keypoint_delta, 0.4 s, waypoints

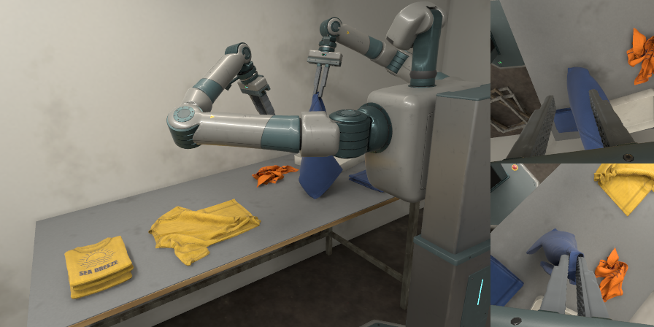R 279 230 1397, -24 96 -16, -89 -14 44, 12. L 68 280 1231, 37 91 21, -49 0 87, 50. Base. Camera 665, -3 34 94, 100 8 0

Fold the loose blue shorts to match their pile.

R497497498503502512509501491 L500500500 B500500500
